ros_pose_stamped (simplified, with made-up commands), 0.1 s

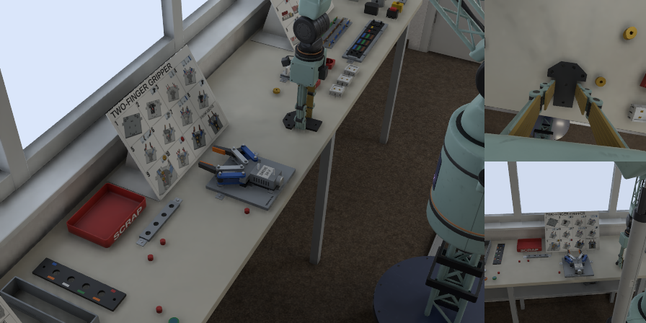R 606 -85 826, 0 0 -100, 5 -100 0, 55. Base. Camera -1 1554 2105, 35 -68 -65, -89 -46 0
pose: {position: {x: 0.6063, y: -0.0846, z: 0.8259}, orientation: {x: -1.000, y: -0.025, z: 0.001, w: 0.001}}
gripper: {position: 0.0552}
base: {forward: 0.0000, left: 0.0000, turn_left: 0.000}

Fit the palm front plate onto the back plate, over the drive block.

pose: {position: {x: 0.6063, y: -0.0846, z: 0.8284}, orientation: {x: -1.000, y: -0.025, z: 0.001, w: 0.001}}
gripper: {position: 0.0456}
base: {forward: 0.0000, left: -0.0001, turn_left: 0.000}
